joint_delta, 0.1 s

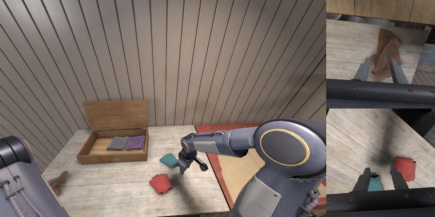R joints -27 21 -15 122 -20 44 -11, 361 -150 182, 0 0 -100, -64 77 0, 43. L joints 24 34 -52 81 21 58 -75, 302 627 162, 0 0 -100, 0 100 0, 42. Torso joints 563. Base. Camera 61 -5 796, 83 -6 -56, -8 -100 0

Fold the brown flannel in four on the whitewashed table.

L504503503502503495497500 B500500500
